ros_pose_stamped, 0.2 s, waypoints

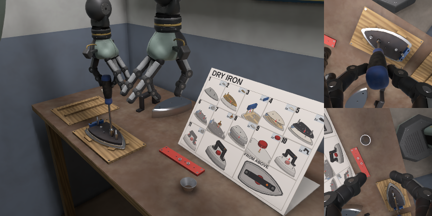R 380 -312 303, 0 0 -100, -90 43 0, 36, tips 0 -28 145, 23 102 130, 0 26 146, -23 102 129. L 446 -4 241, 0 -1 -100, -24 97 -1, 23, tips 0 21 144, 23 -79 145, 0 -20 146, -23 -78 145. Base. Camera -101 -686 550, 70 57 -43, 63 -78 -1
right_pose: {position: {x: 0.3804, y: -0.3117, z: 0.3031}, orientation: {x: -0.536, y: 0.844, z: 0.000, w: 0.001}}
right_gripper: {position: 0.0359}
right_thumb: {thumb_x: 0.0000, thumb_y: -0.0276, thumb_z: 0.1448}
right_index: {index_x: 0.0230, index_y: 0.1019, index_z: 0.1298}
right_middle: {middle_x: 0.0000, middle_y: 0.0261, middle_z: 0.1465}
right_ring: {ring_x: -0.0230, ring_y: 0.1020, ring_z: 0.1294}
left_pose: {position: {x: 0.4456, y: -0.0038, z: 0.2408}, orientation: {x: -0.122, y: 0.993, z: -0.006, w: 0.000}}
left_gripper: {position: 0.0228}
left_thumb: {thumb_x: 0.0000, thumb_y: 0.0209, thumb_z: 0.1439}
left_index: {index_x: 0.0230, index_y: -0.0787, index_z: 0.1446}
left_middle: {middle_x: 0.0000, middle_y: -0.0196, middle_z: 0.1457}
left_ring: {ring_x: -0.0230, ring_y: -0.0776, ring_z: 0.1454}
base: {forward: 0.0000, left: 0.0000, turn_left: 0.000}

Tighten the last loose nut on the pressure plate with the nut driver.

right_pose: {position: {x: 0.3802, y: -0.3115, z: 0.3036}, orientation: {x: -0.536, y: 0.844, z: -0.001, w: 0.001}}
right_gripper: {position: 0.0365}
right_thumb: {thumb_x: 0.0000, thumb_y: -0.0281, thumb_z: 0.1452}
right_index: {index_x: 0.0230, index_y: 0.1025, index_z: 0.1294}
right_middle: {middle_x: 0.0000, middle_y: 0.0262, middle_z: 0.1464}
right_ring: {ring_x: -0.0230, ring_y: 0.1028, ring_z: 0.1286}
left_pose: {position: {x: 0.4449, y: -0.0033, z: 0.2405}, orientation: {x: 0.110, y: 0.994, z: -0.006, w: -0.002}}
left_gripper: {position: 0.0081}
left_thumb: {thumb_x: 0.0000, thumb_y: -0.0061, thumb_z: 0.1314}
left_index: {index_x: 0.0230, index_y: -0.0783, index_z: 0.1447}
left_middle: {middle_x: 0.0000, middle_y: 0.0205, middle_z: 0.1226}
left_ring: {ring_x: -0.0230, ring_y: -0.0775, ring_z: 0.1455}
base: {forward: 0.0000, left: -0.0001, turn_left: 0.000}
